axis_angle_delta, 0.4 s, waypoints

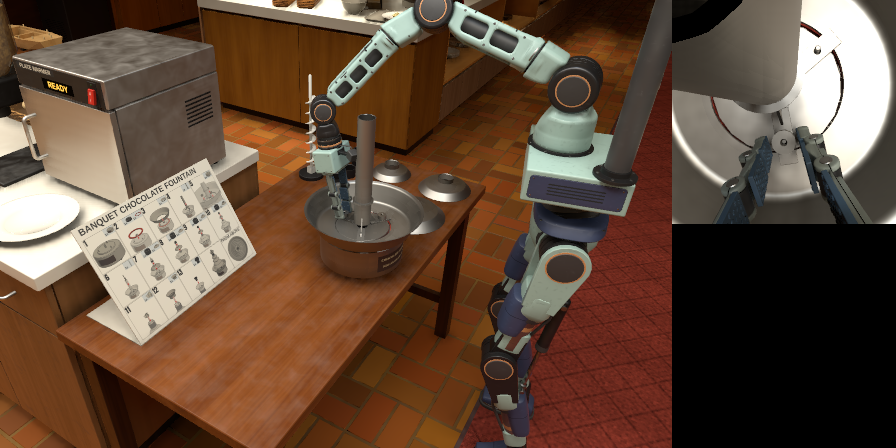R 546 85 138, -22 5 -97, 21 98 0, 31. Base. Camera 151 1313 923, 27 -80 -54, -95 -33 1

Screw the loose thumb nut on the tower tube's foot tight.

position: 0.0 0.2 0.0; rotation: 0.00 0.00 1.00 18.3
